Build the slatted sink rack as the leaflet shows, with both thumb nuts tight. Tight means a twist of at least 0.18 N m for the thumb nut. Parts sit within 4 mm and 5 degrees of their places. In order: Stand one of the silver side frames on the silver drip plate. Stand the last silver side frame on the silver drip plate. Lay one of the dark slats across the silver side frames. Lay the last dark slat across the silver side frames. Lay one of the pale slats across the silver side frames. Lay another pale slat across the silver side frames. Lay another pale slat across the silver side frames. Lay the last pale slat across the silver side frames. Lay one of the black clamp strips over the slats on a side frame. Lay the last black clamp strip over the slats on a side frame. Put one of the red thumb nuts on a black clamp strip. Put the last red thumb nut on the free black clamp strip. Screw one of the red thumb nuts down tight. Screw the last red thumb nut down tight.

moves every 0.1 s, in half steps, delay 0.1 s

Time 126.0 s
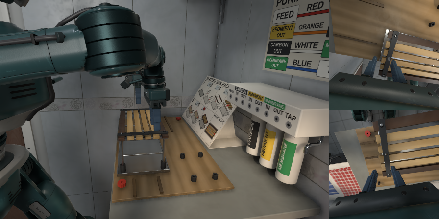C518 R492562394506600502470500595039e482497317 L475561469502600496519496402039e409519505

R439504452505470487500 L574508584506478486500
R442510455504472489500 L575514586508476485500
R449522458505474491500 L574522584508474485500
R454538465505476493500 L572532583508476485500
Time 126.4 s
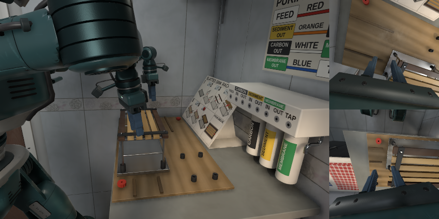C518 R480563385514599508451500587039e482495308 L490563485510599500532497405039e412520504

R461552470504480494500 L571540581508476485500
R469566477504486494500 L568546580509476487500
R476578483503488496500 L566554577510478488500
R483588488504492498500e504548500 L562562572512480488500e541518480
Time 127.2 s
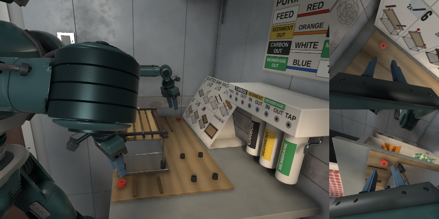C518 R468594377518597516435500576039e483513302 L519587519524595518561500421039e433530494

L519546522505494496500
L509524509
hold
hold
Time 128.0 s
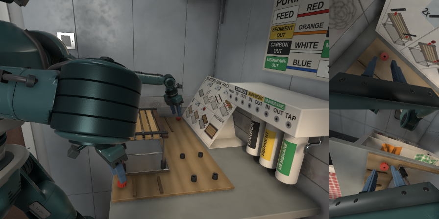C518 R469597377518597516435500576039e483516303 L523597523527594522565500424039e438534489

R502526504 L510522506
R504520503 L506520504
R504516503e501504506 L504518503
R501510502 L503510501
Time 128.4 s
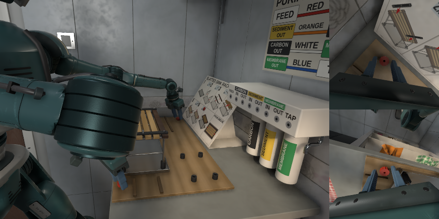C518 R469603377518597516435500576039e483519304 L525602525527594522565500424039e441536486

hold
R500500500
R500500500500500500461 L500500500500500500461
hold
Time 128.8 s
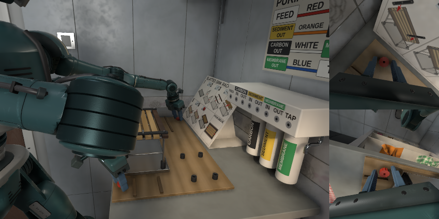C518 R469604378518597516435500576039e483519304 L525603525527594522565500424039e442536486

hold
hold
hold
hold
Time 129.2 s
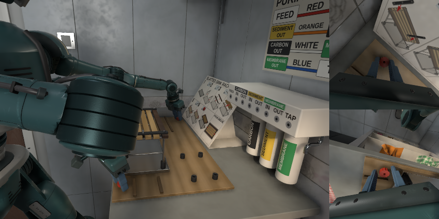C518 R469604378518597516435500576036e483519304 L525603525527594522565500424027e442536485

hold
hold
hold
hold
R496480497 L496480495
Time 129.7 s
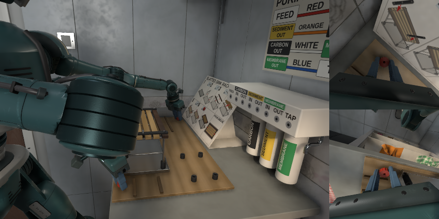C518 R469604378518597516435500576027e483519304 L525603525527594522565500424027e442536485

R493460495 L489458492
R493454495500498500500 L482444486500496500500
R497452499500496500500 L481440480500494500500
R504436503500494500500e499450494 L478436473500490500500e464472531
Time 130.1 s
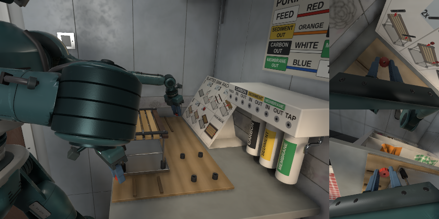C518 R468594377518597516434500575027e483513302 L522592521526594523566500425027e434532492

R506416508500490500500 L473434467500486500500e467470529
R509404514500484500500 L466432457500482500500
R513402518498478501500 L459430449498480501500
R519406524498472501500 L454432442498476501500
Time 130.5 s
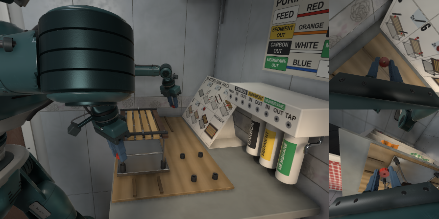C518 R471574380516597519425500566027e481499300 L514577512524594526575500434027e426527498

R520414528500468500500 L451438440499474503500
R523434529500466500500 L448444434501474502500
R524458531500466500500 L446450431500472500500
R525480532500464500500 L444460427498470501500
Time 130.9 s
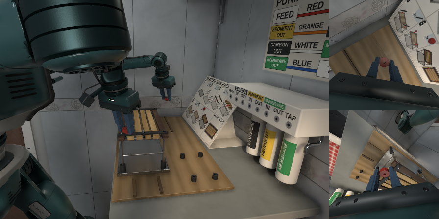C518 R475560385512597521413500548027e480494300 L504565500519593531585500448027e422524500

R525494532500464500500 L441468424498470501500
R524502531500464500500 L440474422498468501500
R524502531502464499500 L439482421499468503500e510494497
R524504531502464499500 L438490419499468503500e513484498
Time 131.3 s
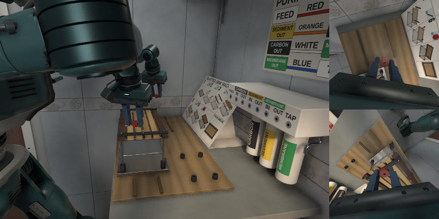C518 R480558392505597524403500523027e481496304 L491558483511594533595499469027e420523501

R523506529500466500500e505510524 L437496417498468501500e513476500
R517512521500474500500 L439502421498468501500e520472495
R511514514500484500500 L445508429496472502500e522474491
R505510506500492500500 L464514449496480502500e517480494
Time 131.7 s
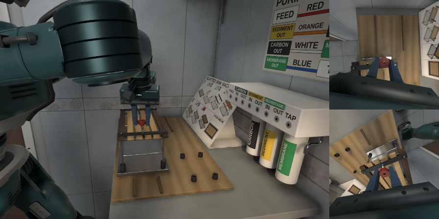C518 R485561398499597525400499500027e483499310 L476558464502594535600500495027e424517500

L481520469498488501500e510490497
R500500500 L491514486e505498497
Le502496499
hold
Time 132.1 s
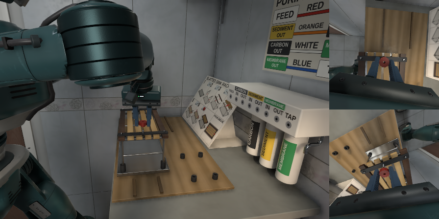C518 R485561398499597525400500498027e483500310 L473560460500594534600500500027e426515500

hold
L500500500
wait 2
R502502499
R504504498
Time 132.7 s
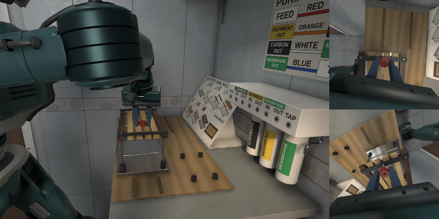C518 R485561398499597525400500498027e483500310 L473560460500594534600500500027e426515500

R502508499
R500510500
R500510500
R500510500
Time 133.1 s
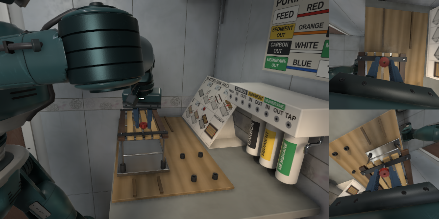C518 R486563398499597525400500498027e483501310 L473560460500594534600500500027e426515500

R500510500
R500510500
R500510500
R500512500
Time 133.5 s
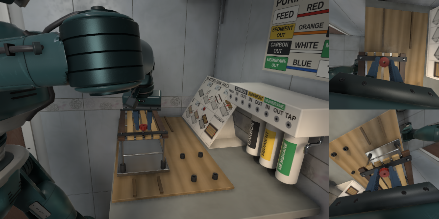C518 R485564398499597525400500498027e483502310 L473560460500594534600500500027e426515500

R500500500500500500500
hold
R503500501
hold
hold
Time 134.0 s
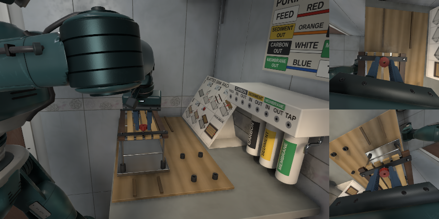C518 R485564398499597525400499498027e483502310 L473560460500594534600500500027e426515500

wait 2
R500500500499500498500 L499500503
L498502505
L498506505
L499508503
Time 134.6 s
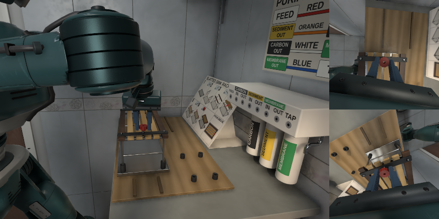C518 R485564398500597524400500498027e483501310 L473561461500594534600500500027e425515500

L500510500
L500510500
L500510500
L500510500
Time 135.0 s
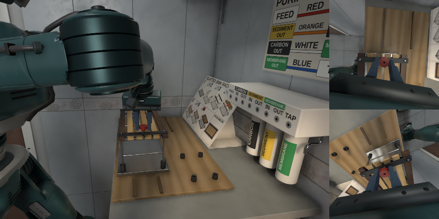C518 R485564398500597524400500498027e483501310 L473563461500594534600500500027e425516500

L500510500
L502512499
L502510499
L500504500
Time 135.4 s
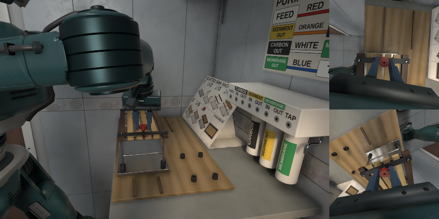C518 R485564398500597525400500498027e483501310 L473565461499594534600501500027e425517500

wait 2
R501502502
R503504501
R502506499
R502510499
hold
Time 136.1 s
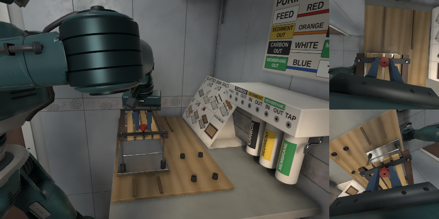C518 R485564398500597525400500498027e483502310 L473565461500594534600500500027e425517500

R500500500 L500500500
hold
R501500502
hold
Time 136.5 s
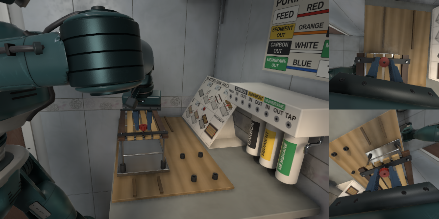C518 R485564398500597524400500498027e483501310 L473565461500594534600500500027e425517500

hold
hold
R500500500500500500515 L502500499500500500514
R500500500500500500509 L502500499500500500509
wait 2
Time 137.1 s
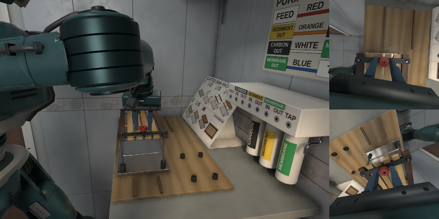C518 R485564398500597524400500498036e483501310 L473565461500594534600500500036e425517500

R500502500498500501500 L498500501498500501500
R500502500491500500500 L499502503493500499500
R500502500484500499500 L501502502486500498500
R499502503478500500500 L501500502478500500500
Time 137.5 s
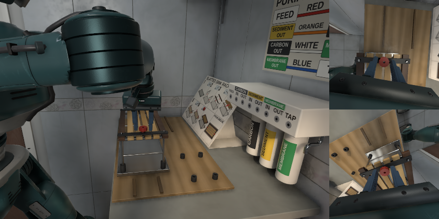C518 R486565398499598522400500498036e483501312 L473565461500595532600500500036e424517501

R499504503473500500500 L501500502471500501500
R500504500475500499500 L499500503469500500500
R500502500484500499500 L499500503470500499500
R500502500493500499500 L498500501478500500500
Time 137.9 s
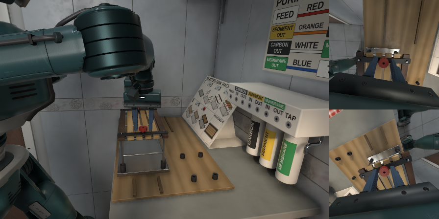C518 R485565398500600502400500498036e482498323 L473565462500600510600500500036e414516504

L500500500485500501500
hold
hold
R501498497 L499500498
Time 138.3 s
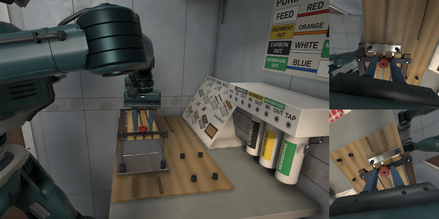C518 R485566398500600500400500498036e482498324 L473565462500600500600500500036e411515505

R500498496500500500464 L500500496500500500464
L500500496
hold
hold
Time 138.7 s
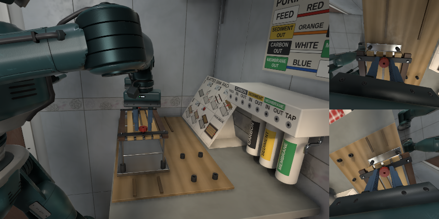C518 R485565398500600501400500498028e482498323 L473565461500600500600500500027e412516504

R501500502500508500500 L500500500500508500500
R501500502500548500500 L500500500500544500500
R500502500501588502500 L500500500500584500500
R500502500501606502500 L500500500500602500500
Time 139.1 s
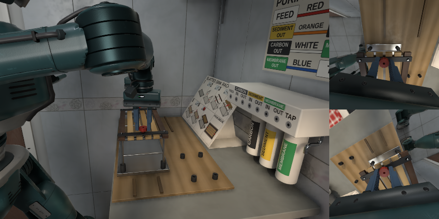C518 R485565398500600500403500523027e482497324 L473565461500600500597500477027e411516504

R502502499500608500500 L500500500501604502500
R503502501500608500500 L500500500501604502500
R503502501502610499500 L498500501501604502500e500496500
R502502499502610499500 L498500501501604502500
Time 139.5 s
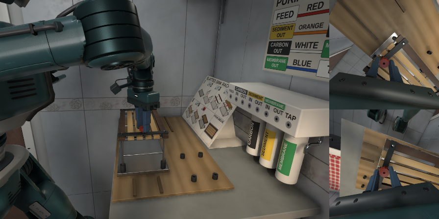C518 R485565398499600500451499587027e481494324 L473565461500600500552500415027e411516504

R502502499502608499500 L500500500501604502500
R503502501500610500500e492478506 L500500500501604502500
R503502501500610500500 L499500503501604502500e502498499
R503502501500610500500 L499500503501604502500
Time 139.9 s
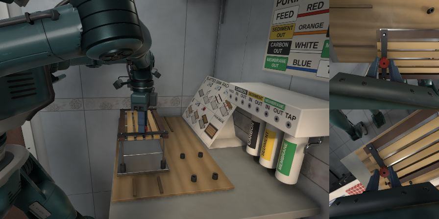C518 R485565398499600501531499595027e480490325 L473565461500600500476500403027e411516504

R502502499500610500500 L501500502503604501500
R502502499501608497500 L501500502503604501500
R502502499499600498500 L499500503502604499500
R502502499500564500500 L499500503502604499500
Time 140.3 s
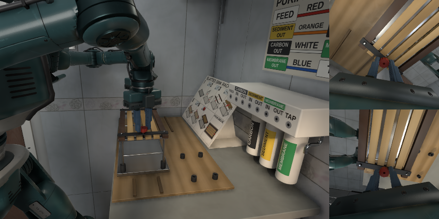C518 R485565398500600501591500542027e478485327 L473565461499600500414499450027e412516504

R501502497 L501500502502604499500e502496499
L502500504503604501500
R501502497499500498500 L502500504502604499500
L502500504500604500500
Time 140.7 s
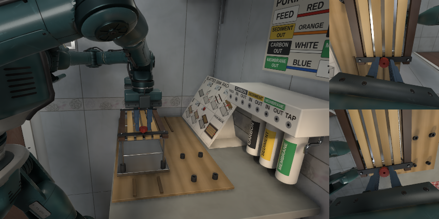C518 R485565398500600501597500524027e478485327 L473565461499600500404499526027e412516504

L502500504502604499500
L501500502502604499500
L501500502502604499500e500496500
L501500502500604500500
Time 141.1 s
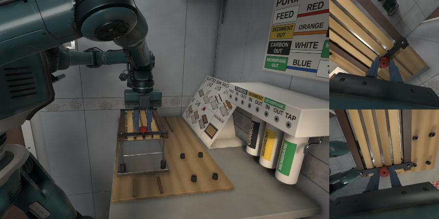C518 R485565398500600501597500524027e478485327 L472565461500600500451500587027e411516504

L503500501501604502500
L503500501503604501500
L501502502500596500500
L501502502500560500500
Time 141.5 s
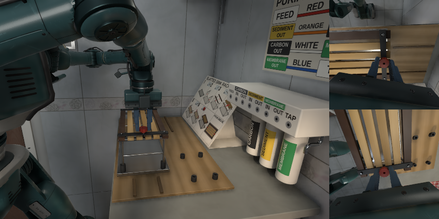C518 R485565398500600501597500524027e478485327 L473565461500600500528500596027e411516504

hold
hold
L503500501500500500500
hold
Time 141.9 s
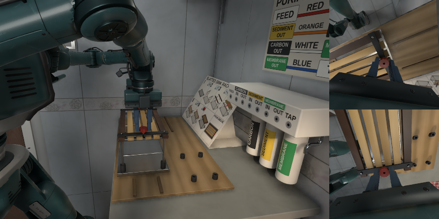C518 R485565398500600501597500524027e478485327 L473565461500600500544500590027e411516504

hold
R500502500500500500515 L500502500502500499515
R500502500500500500508 L500502500502500499508
hold
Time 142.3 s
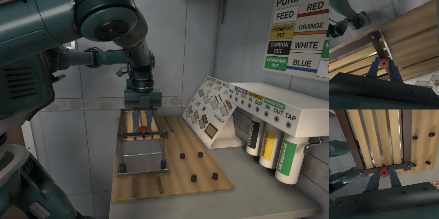C518 R485565398500600501597500524033e478485327 L473565461500600501544500590032e411516504

hold
R500500500499492498500 L500500500500492500500
R500500500499456498500 L500500500500454500500
R501500502500418500500 L500500500499414498500e502496499
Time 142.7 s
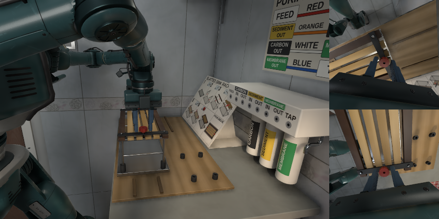C518 R485566398500600501597499526035e478485327 L473565461500600501542499591035e412516504

R500498500500400500500 L500500500499396498500
R500498500500398500500 L500498500500392500500
R500500500500398500500 L500500500500392500500
R500502500500398500500 L500500500500392500500
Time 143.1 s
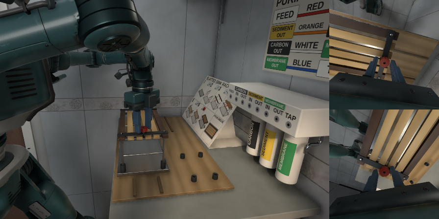C518 R485565398500600501557499582035e480489325 L473565461500600501471499596035e412516504

R500500500500398500500 L500500500500392500500e501492502
R500500500500396500500 L500500500500390500500
R500500500501396497500 L500500500500390500500
R501500502502398499500e504508498 L500500500500392500500
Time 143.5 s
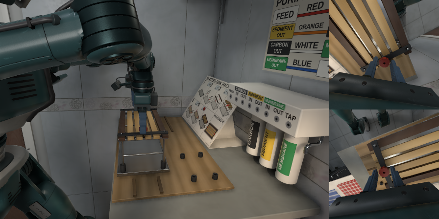C518 R485566398499600501483499598035e481494324 L473565461499600500410499543035e412515504

R500500500500398500500 L500500500502392499500
R500500500499398498500 L500500500502392499500
R500500500499396498500 L499500498500392500500
R500500500500398500500 L500500500499392498500
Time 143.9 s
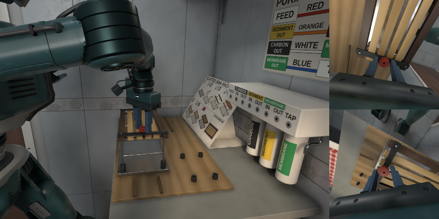C518 R485566398500600501418499557035e482496323 L473565461499600500407499462035e412515504

R502500499500398500500 L500500500499392498500
R500500500500398500500 L500500500500392500500
R500500500500396500500 L500500500500390500500
R500500500499396498500 L500500500500392500500
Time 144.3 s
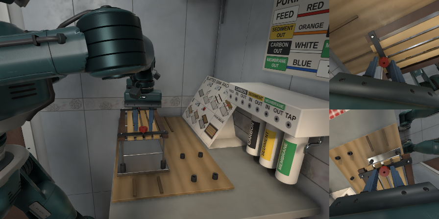C518 R485566398499600501401499483035e482499323 L473565461499600500465499406035e412516504

R500500500499398498500 L500500500500392500500
R498500501500398500500 L500500500499392498500
R500500500500398500500e500502500 L500500500499392498500e496494500
R500500500500398500500 L500500500500392500500
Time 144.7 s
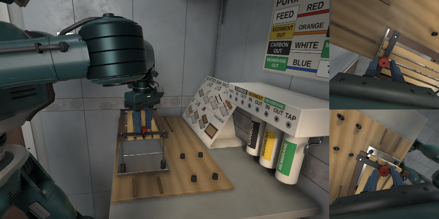C518 R485566398499600501451500413035e483502323 L473565461500600499554500416035e411516505

R500500500499396498500 L500500500500390500500
R500500500499404498500 L500502500500390500500
R500500500500440500500 L500500500500392500500
L500500500500400500500
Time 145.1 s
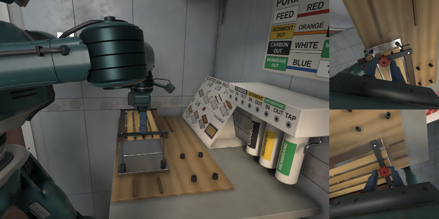C518 R485565398500600501520501402035e483503323 L473565461500600500599500484035e411516504

L500500500500438500500
L500500500500478500500
hold
hold
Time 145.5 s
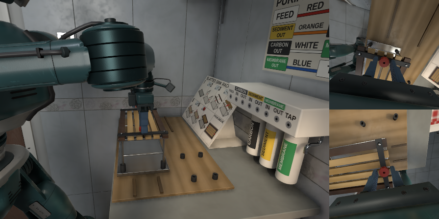C518 R485566398500600501524501403035e483503323 L473565461500600500598501522035e411516504

R500500500500500500465 L500500500500502500465
hold
hold
hold
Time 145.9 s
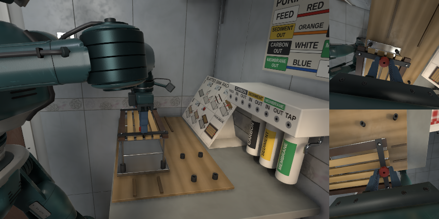C518 R485566398500600501524501403027e483503323 L473565461499600500598501521026e411516504

R500500500500508500500 L500500500500506500500
R500500500500544500500 L500500500500546500500
R500500500500582500500 L500500500500588500500e500494500
R500500500500598500500 L500500500500604500500
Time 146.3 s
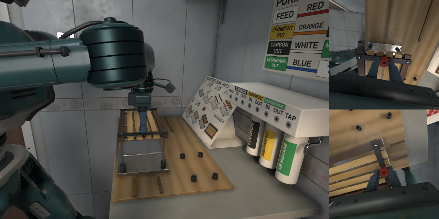C518 R485566398500600501501501400027e483503323 L473565461500600500600500497026e411516504

R500500500500602500500 L500500500500608500500
R498500501500602500500 L500500500500608500500
R498500501500602500500 L500500500500608500500
R500500500502602499500e497486499 L500500500500608500500
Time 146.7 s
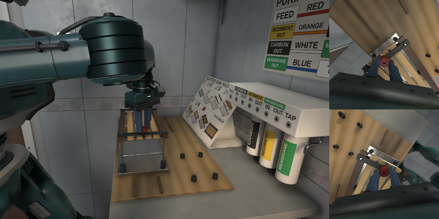C518 R485566398499600500424500435027e483501323 L473565461500600499558500418026e411516505

R500502500502602499500 L502500499500610500500e503494501
R500500500502604499500 L502500499500610500500
R500500500500604500500 L500500500500608500500
R501502502500602500500 L500500500500608500500
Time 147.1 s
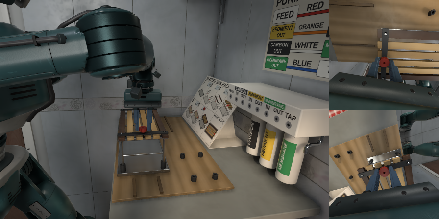C518 R485566398499600501400499498027e482499323 L473565461500600499489499401026e411515505

R500502500502602499500 L500500500500610500500
R502502499502602499500 L500500500500608500500
R502502499500602500500 L500500500500608500500
R502502499500604500500e496482506 L500500500500610500500
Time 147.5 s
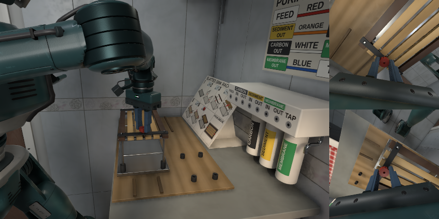C518 R485566398499600501434499575027e482496324 L473565461500600499414499450026e411516505

R502502499500604500500 L500500500501610502500
R502502499500602500500 L500500500503608501500
R502502499500602500500 L500500500500608500500
R502502499500602500500 L500500500500608500500
